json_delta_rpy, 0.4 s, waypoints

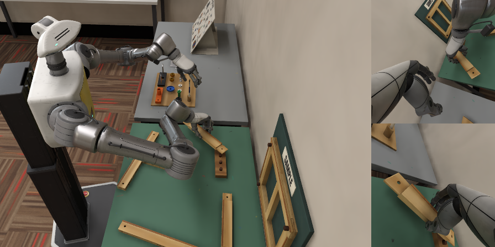R 620 -19 65, 22 -25 -94, 88 48 8, 35, tips 14 25 134, 26 76 135, 7 77 135, -11 47 60. L 600 203 219, 30 7 -95, -61 78 -14, 64, tips 12 -11 134, 26 -91 136, 7 -90 135, -11 -43 71. Base. Camera 313 -1030 1137, 15 71 -69, 98 -20 1

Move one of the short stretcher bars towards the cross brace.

{"right": {"position": {"x": -96.7, "y": 56.3, "z": -10.4}, "rotation": {"roll": -0.4, "pitch": 0.1, "yaw": 25.5}, "grip": 0.20, "thumb": {"thumb_x": 1.0, "thumb_y": 14.4, "thumb_z": -2.9}, "index": {"index_x": -1.0, "index_y": -6.9, "index_z": -0.9}, "middle": {"middle_x": -0.6, "middle_y": -6.9, "middle_z": -1.8}, "ring": {"ring_x": 0.0, "ring_y": -0.2, "ring_z": 0.0}}, "left": {"position": {"x": -0.1, "y": 0.2, "z": -0.2}, "rotation": {"roll": 0.1, "pitch": 0.0, "yaw": 0.0}, "thumb": {"thumb_x": -0.3, "thumb_y": -0.1, "thumb_z": 0.0}, "index": {"index_x": 0.0, "index_y": -0.2, "index_z": 0.0}, "middle": {"middle_x": 0.0, "middle_y": -0.2, "middle_z": 0.0}, "ring": {"ring_x": 0.0, "ring_y": -0.2, "ring_z": -0.3}}}
